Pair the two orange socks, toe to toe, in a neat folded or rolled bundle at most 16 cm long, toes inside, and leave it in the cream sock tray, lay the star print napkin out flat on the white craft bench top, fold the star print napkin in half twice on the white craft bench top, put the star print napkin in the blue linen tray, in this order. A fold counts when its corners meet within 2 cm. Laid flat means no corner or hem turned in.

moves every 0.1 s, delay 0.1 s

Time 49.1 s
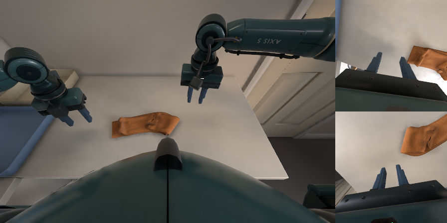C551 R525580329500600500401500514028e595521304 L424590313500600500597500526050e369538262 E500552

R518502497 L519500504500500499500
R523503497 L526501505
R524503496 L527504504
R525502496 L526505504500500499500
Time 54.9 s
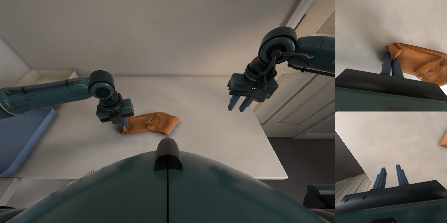C551 R561584323500600500401500514028e622526280 L457608320502600501597498526005e387549289 E500552

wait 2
L502498499
L503492499499501501500
L503488500
L502487501500501502500
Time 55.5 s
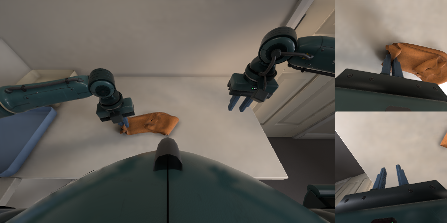C551 R561584323500600500401500514028e622526280 L457606319501600500597499525005e387549289 E500552

L503487501500502502500
L505487501
L507487502499502501500
L508488501499503502500
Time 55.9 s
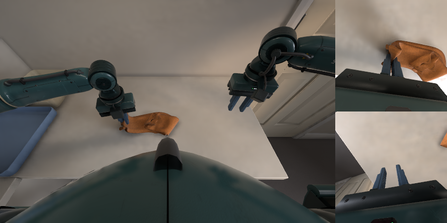C551 R561584323500600500401500514028e622526280 L459600320499600500597501523005e389547292 E500552

L510489501500503502500
L511489500500503502500
L512490500499503502500
L513492500499504502500
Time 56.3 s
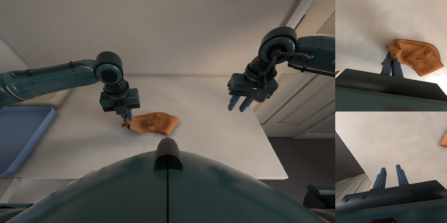C551 R561584323500600500401500514028e622526280 L463595320496600499598504519005e393545296 E500552

L513493501500504502500
L514494501500505502500
L515495501500505502500
L515495501500505502500
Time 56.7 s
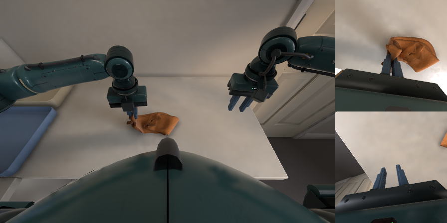C551 R561584323500600500401500514028e622526280 L469592320493600499599507512005e400544301 E500552

L515495501500506502500
L515496501500506502500
L515497501500505502500
L515498501500505502500e517495509
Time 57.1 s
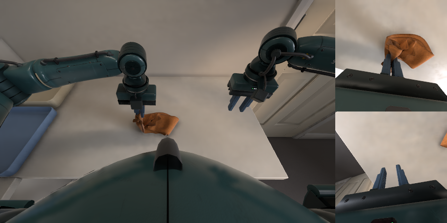C551 R561584323500600500401500514028e622526280 L476590321490600500599510504005e407543305 E500552

L515500501500505501500
L516502502500505501500
L515505502500505501500
L514507502500505502500
